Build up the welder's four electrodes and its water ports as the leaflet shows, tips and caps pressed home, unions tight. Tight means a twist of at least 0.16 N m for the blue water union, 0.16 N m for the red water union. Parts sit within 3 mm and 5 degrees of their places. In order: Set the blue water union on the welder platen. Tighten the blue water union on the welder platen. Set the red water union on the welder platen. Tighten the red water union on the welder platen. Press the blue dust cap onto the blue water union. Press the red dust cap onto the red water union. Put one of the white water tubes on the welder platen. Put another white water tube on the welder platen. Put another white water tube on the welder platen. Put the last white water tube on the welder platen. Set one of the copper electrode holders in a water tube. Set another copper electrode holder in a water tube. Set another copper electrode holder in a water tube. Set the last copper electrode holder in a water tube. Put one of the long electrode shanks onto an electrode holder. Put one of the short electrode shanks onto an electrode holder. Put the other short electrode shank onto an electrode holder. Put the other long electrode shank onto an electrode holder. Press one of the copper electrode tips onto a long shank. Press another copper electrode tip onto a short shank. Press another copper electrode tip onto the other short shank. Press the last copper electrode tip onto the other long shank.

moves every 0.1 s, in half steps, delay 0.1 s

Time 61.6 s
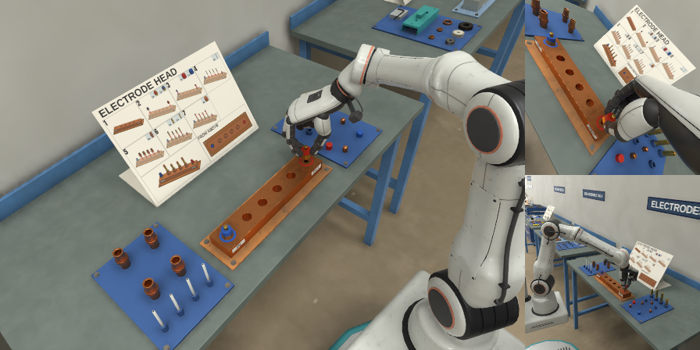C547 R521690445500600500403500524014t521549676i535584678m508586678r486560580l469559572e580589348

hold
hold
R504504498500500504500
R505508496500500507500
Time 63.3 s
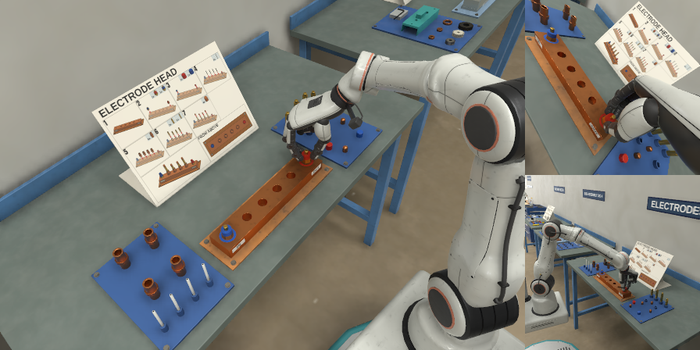C547 R522694444500600500403500524015t521548676i534584678m508586677r485561579l469559572e580589350

R499502497500550500500t503520494i498490497m500491497
R500500496500560500500t502519494
R500502496500554500500i498491497
R500502496501544498500t502517495m500492497
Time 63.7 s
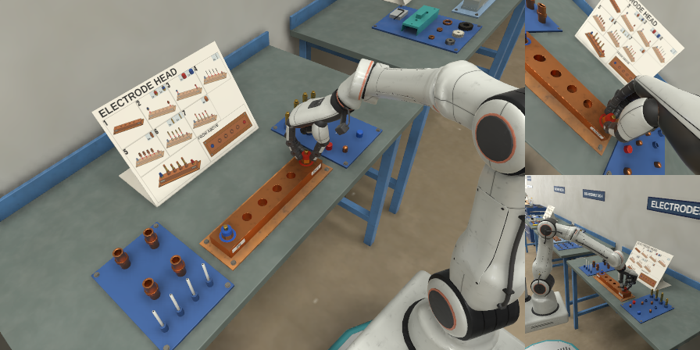C547 R521694444500600499415500552015t521548676i534584678m508586677r485561579l469559572e581587342

R500502496501536498500
R500502496500536500500t503516495i498491497
R500502496500536500500i498492497
R500502496501534498500
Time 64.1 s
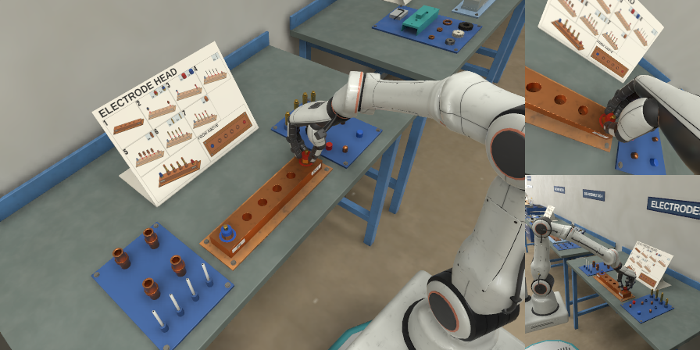C547 R521694444499600500435500576016t520548676i534584678m508586678r485561579l469559572e583587336

R500502496500534500500i498491497
R500502496498534499500t503518495i498490497m500491497
R500502496498534499500t503519494i497489496m500490496
R500502496498532499500
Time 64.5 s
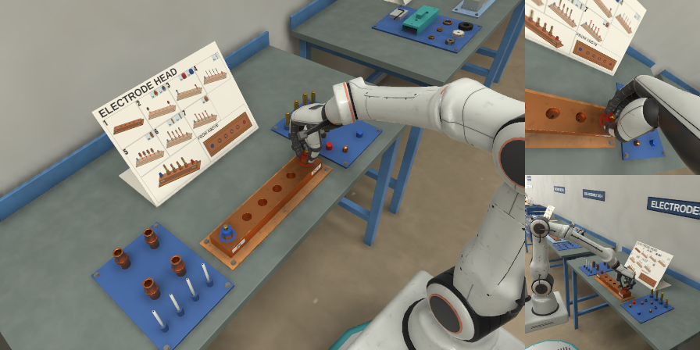C547 R521694444499600500456500590016t521548676i534584678m508586678r485561579l469559572e583586333

R500502496498532499500m500491496
R500502496498536499500
R500502496498544499500
R500502496498550499500t503520494i498488496m500489496
